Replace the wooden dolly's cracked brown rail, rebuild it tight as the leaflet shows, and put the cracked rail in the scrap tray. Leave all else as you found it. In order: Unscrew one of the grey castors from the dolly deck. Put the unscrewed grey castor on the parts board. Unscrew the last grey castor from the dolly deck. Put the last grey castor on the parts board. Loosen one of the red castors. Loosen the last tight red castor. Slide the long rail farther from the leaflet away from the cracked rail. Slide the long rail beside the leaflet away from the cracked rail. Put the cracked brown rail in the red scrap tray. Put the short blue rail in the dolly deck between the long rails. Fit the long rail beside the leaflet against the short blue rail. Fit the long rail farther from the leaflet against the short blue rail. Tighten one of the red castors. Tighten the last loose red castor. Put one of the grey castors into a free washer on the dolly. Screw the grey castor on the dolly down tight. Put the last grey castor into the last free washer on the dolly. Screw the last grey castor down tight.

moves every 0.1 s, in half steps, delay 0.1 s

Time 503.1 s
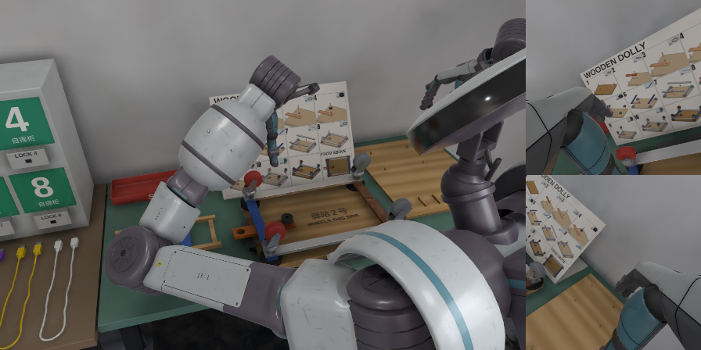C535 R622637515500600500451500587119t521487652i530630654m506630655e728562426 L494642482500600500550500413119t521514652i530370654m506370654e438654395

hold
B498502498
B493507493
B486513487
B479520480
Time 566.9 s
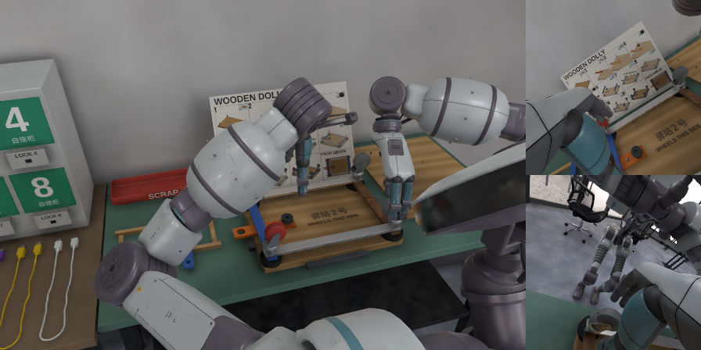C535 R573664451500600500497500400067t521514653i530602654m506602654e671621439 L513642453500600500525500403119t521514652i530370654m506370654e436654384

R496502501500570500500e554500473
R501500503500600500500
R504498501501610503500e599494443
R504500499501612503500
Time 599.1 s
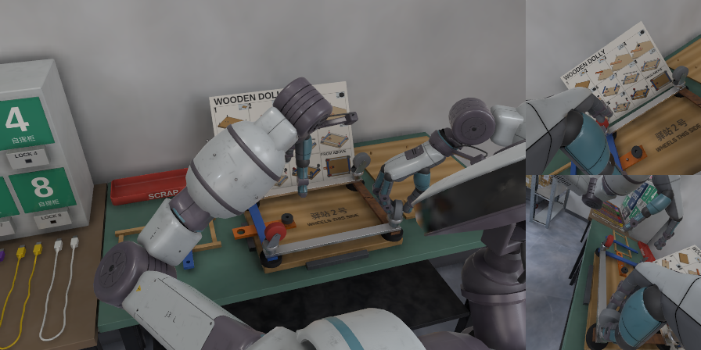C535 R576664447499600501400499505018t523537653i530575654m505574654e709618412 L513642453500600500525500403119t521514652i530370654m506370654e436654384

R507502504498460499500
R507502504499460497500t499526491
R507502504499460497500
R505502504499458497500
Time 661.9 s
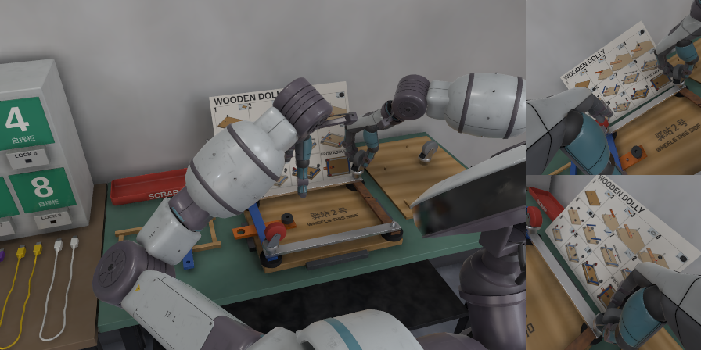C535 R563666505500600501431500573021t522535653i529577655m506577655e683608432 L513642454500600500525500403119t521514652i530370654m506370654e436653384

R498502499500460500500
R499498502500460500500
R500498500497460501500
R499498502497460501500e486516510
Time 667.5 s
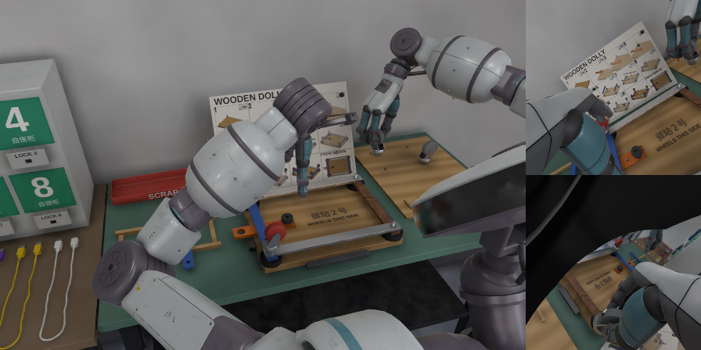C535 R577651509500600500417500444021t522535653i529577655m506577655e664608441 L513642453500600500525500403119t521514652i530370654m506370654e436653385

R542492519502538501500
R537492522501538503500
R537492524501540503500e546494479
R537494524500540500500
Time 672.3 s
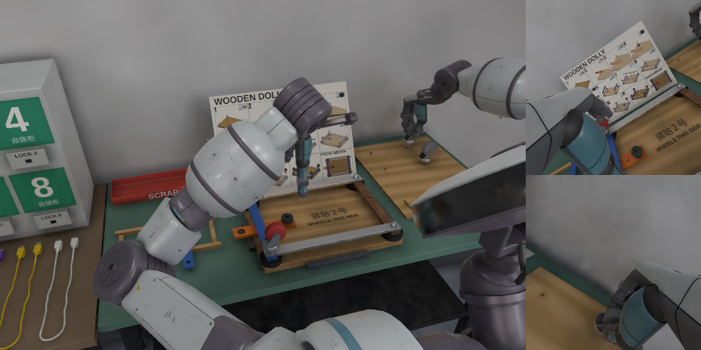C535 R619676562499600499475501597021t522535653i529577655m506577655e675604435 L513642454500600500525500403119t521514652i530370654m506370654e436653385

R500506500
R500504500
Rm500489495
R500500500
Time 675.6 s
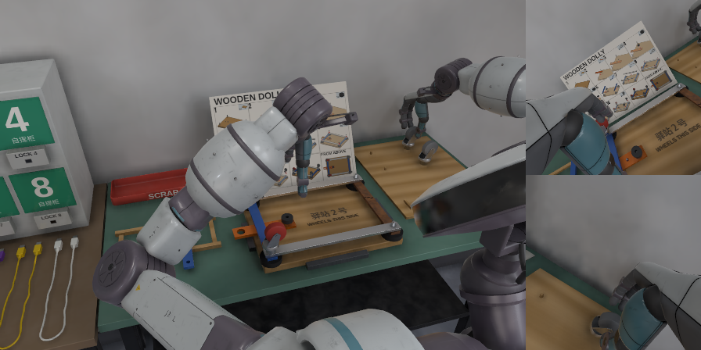C535 R619672562499600499475501597050t521523653i530593655m506593654e675603435 L513642454500600500525500403119t521514652i530370654m506370654e436653384

R500470500501500498500
R499468502
R500470500
R500478500
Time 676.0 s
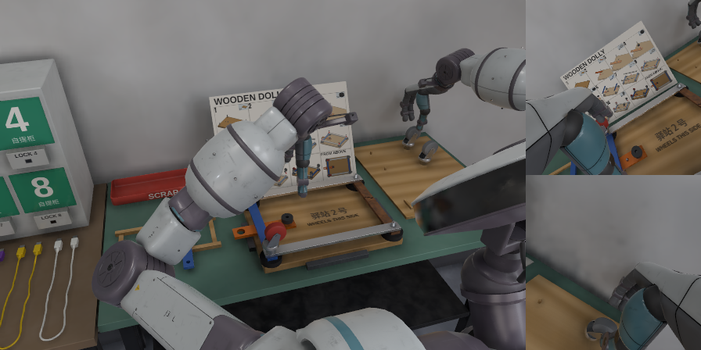C535 R619667562500600500475500597050t521523653i530593655m506593654e675601435 L513642454500600500525500403119t521514652i530370654m506370654e436653384

hold
hold
hold
hold
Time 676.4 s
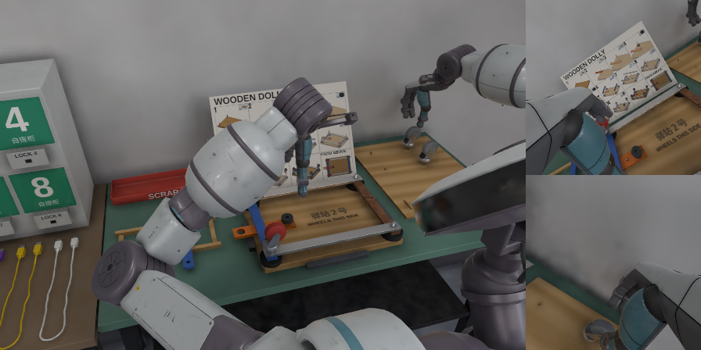C535 R619665562500600500475500597050t521523653i530593655m506593654e675600434 L513642453500600500525500403119t521514652i530370654m506370654e436653384

R497468489t500499500i500501500m500501500 L472498489500512500500t500499500i500501500m500502500e459478462
R491440474502500501500t500498500i500502500m500502500 L445498481500522500500t500495501i500505501m500505500e420454421
R477432453 L427496473501528498500t500492501i500508501m500508500e409452401
R465450437 L429496472501528498500t500490501i500510501m500510500
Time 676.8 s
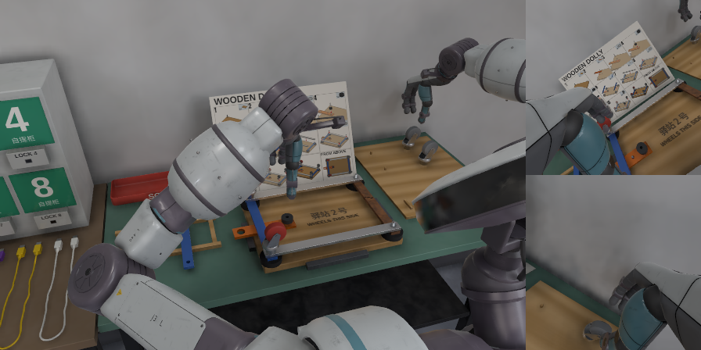C535 R617656558500600501475499597053t521521653i530595655m506595654e678595431 L504642451499600500513500401114t522509653i530376655m506374654e424646372

R463474432 L432500477501528498500t500489500i500510500m500511500
R459482435e532492478 L434500482501530498500t500489500i500510500m500511500
R456488432 L435502480501530498500t500489500i500510500m500511500e457500417
R454488427 L434502475500528500500t500489500i500511500m500511500
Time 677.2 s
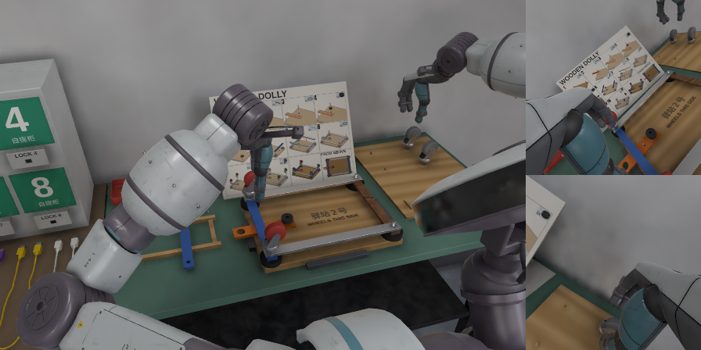C535 R610651546500600501475499597054t521521653i530595655m506595654e684592427 L493642447500600500494500400090t522497653i530387655m506386654e416647360

R449488428e520506489 L433500473500528500500t500489500i500511500m500512500
R450490432 L435502473498528499500t500489500i500510500m500512500
R448494438 L434502475499528497500t500490500i500510500m500511500
R447494442 L432502477499528497500t500492500i500505500m500505500
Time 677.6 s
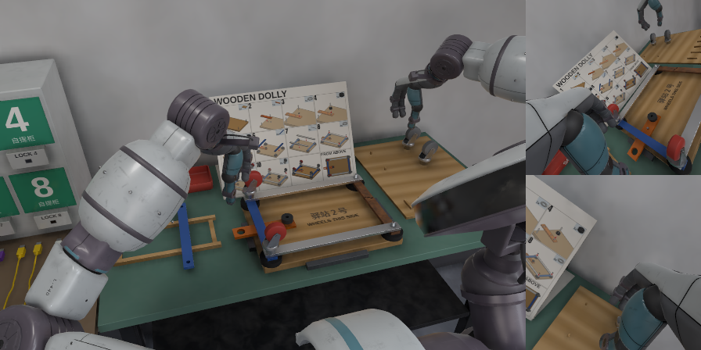C535 R598649530500600501475499597054t521521653i530595655m506595654e689592424 L478642441500600500472500404060t522482653i530402655m506403654e407646340

R440494444 L430500476500528500500t500498500i500505500m500504500
R435494446 L432500477500528500500t500498500
R433496452e476482509 L434502475500528500500t499500500m500501500
R430496455 L434500477498528499500t500493499i500506499m500503499
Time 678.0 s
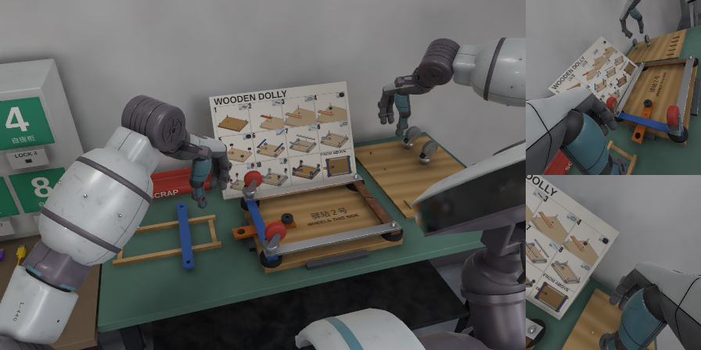C535 R585648519500600501475499597054t521521653i530595655m506595654e686590425 L464642436500600501453501412052t522479653i530406655m506406654e404645328

R428496455498500499500e471502520 L432502475498528499500t500498500i500501500m500501500
R426498456 L432500475500528500500i500499500
R426500462 L434500477500528500500
R423500465 L436500478498528499500t500501500
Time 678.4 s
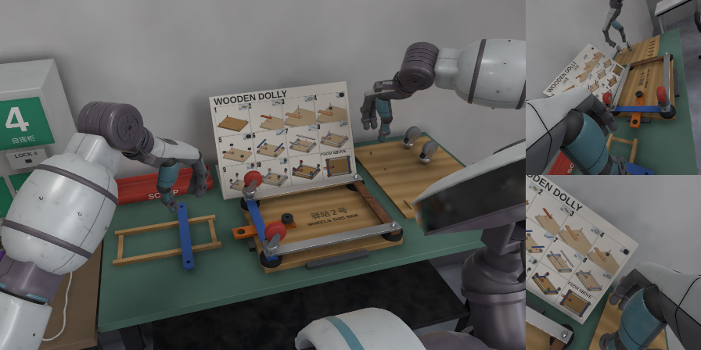C535 R572647511500600500475500597054t521521653i530595655m506595654e682590428 L452642431500600501438501421049t521476653i530408655m506407654e402644321

R422500467 L433500479497528501500
R424500468e450484520 L434502477497528501500
R424500468 L434500477499528502500
R422498467 L438498477500526500500
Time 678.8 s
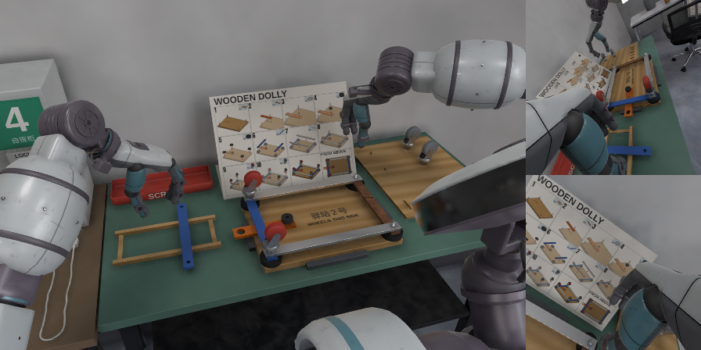C535 R557647504500600500475500597054t521521653i530595655m506595654e672588432 L438642427500600500424500436050t521477653i530407655m506407654e402643317

R422498469e440484519 L461498484498516499500
R421498471 L485500493
R418498473
R418498474e430488516 L501500503499500502500
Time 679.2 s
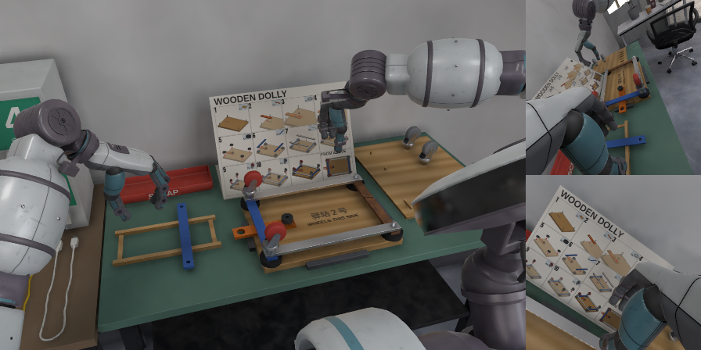C535 R538647497500600500475500597054t521521653i530595655m506595654e656585438 L431642424501600500418501443050t521477653i530407655m506407654e402643316

R418498474 Le499494497
R418500474
R419498477
R421502479e428496509
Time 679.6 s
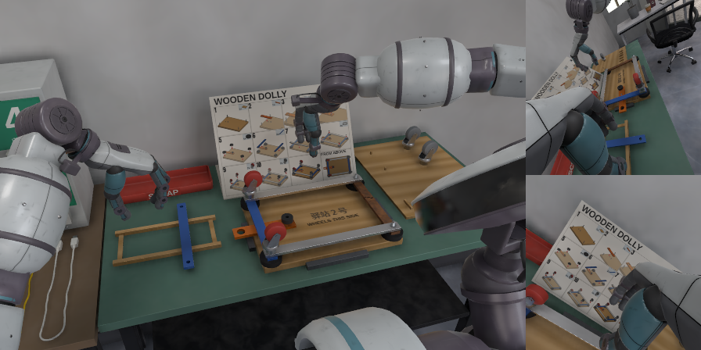C535 R521646492500600500475500597054t521521653i530595655m506595654e641582440 L431642424500600500417500444050t521477653i530407655m506407654e401642317

R422502482 L500500500
R419502483
R419500483e425496504
R422504482
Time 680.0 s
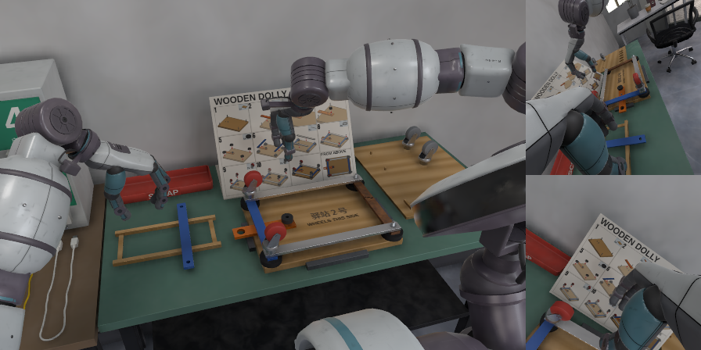C535 R505647489500600500475501597054t521521653i530595655m506595654e626582442 L431642424500600500417500443050t521477653i530407655m506407654e401642317

R420508481e425498500
R422518480
R432534483
R449548488
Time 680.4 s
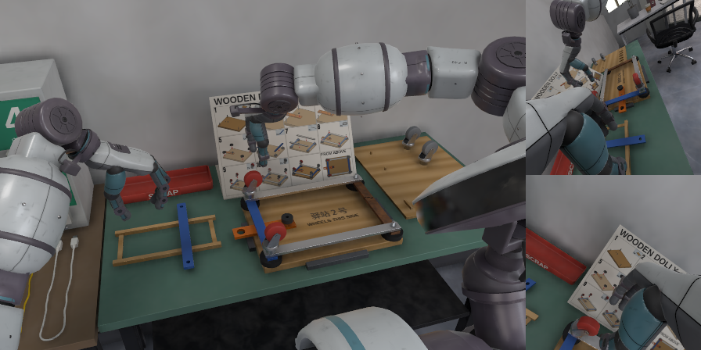C535 R491649485500600500475500597054t521521653i530595655m506595654e614582442 L431642424500600500418500443050t521477653i530407655m506407654e402641316

R472536495e472516502
hold
R501500498
hold
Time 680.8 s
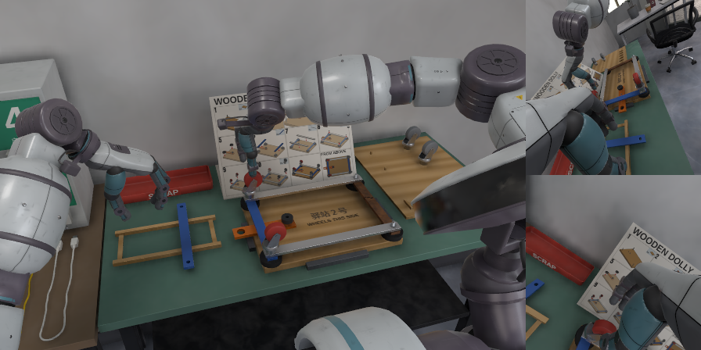C535 R486655484500600500475500597054t521521653i530595655m506595654e607585442 L431642424500600500417500444050t521477653i530407655m506407654e401642316

hold
hold
hold
R502502501 L499502502
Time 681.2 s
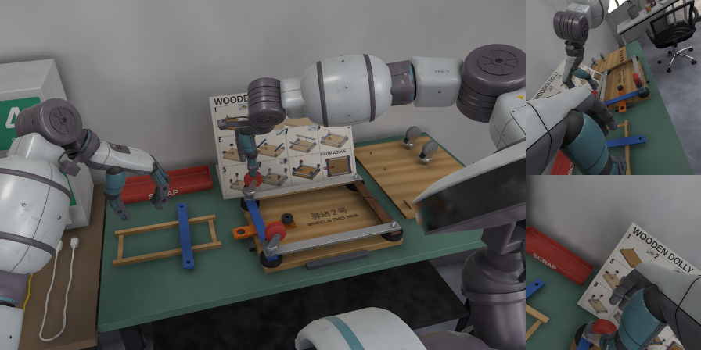C535 R486655484500600500475500597054t521521653i530595655m506595654e607585442 L431642424500600500418500443050t521477653i530407655m506407654e401642316

hold
hold
hold
R500512500t500502500i500497500m500498500
R500524500i500498500m500499500
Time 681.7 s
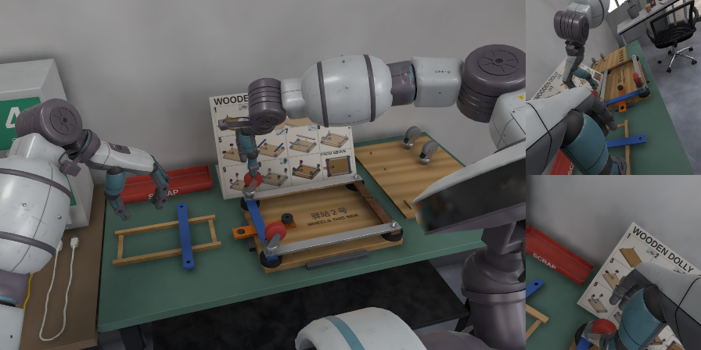C535 R486656484500600500475500597053t521521653i530594655m506595654e607586442 L431642424500600500418500443050t521477653i530407655m506407654e402642316

R500532500t501509499i500494499m500497499
R500530500t500503500i500498500m500498500e497508501 L500500500
R499530497t500505500i500495500
R499530496t499498501i500501501m500500501
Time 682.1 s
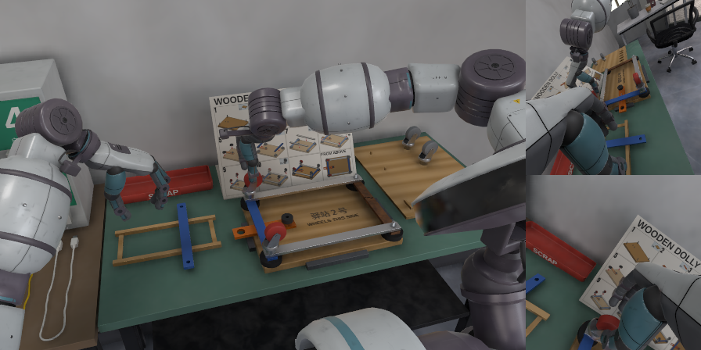C535 R486663484500600500475500597044t522526653i530590655m506592654e607589443 L431642424500600500417500444050t521477653i530407655m506407654e401643317

R499530497i500501500m500499500
R502532501t500498500
R502522501
hold
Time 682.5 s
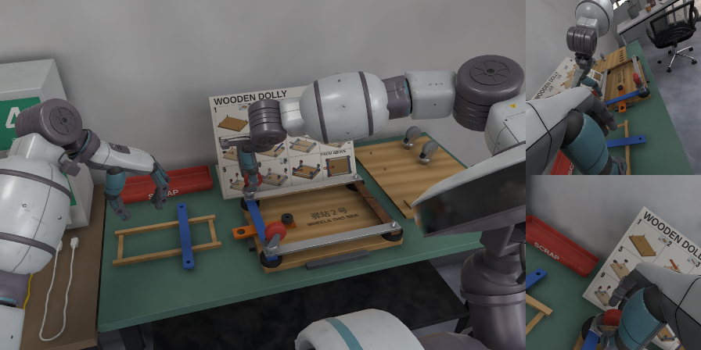C535 R486668484500600500475500597046t521525653i530591655m506591654e607592444 L431642424500600500418500443050t521477653i530407655m506407654e401643317

hold
hold
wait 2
R500498500
hold
